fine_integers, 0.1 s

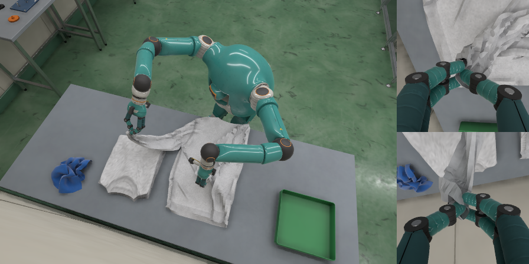R 682 -5 323, 55 20 -81, -36 93 -1, 0, tips 0 -5 143, 12 6 146, -12 5 145. L 554 357 216, 18 10 -98, -92 -34 -20, 0, tips 0 4 142, 12 -6 145, -12 -7 145. Base. Camera 755 558 1218, -30 -36 -88, -78 62 1
68202,-468,32268,-4655,24766,1389,0,0,-478,14283,1151,642,14571,-1152,522,14520,55383,35701,21571,-24243,16900,-1313,0,0,436,14238,1151,-553,14492,-1152,-701,14510,0,0,0

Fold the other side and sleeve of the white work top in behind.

68160,-444,32375,-4653,24757,1418,0,0,455,13797,1152,-229,14204,-1152,-254,14134,57391,36982,18672,-24206,16881,-1363,0,0,-337,13841,1151,139,14180,-1151,136,14131,-4,6,0
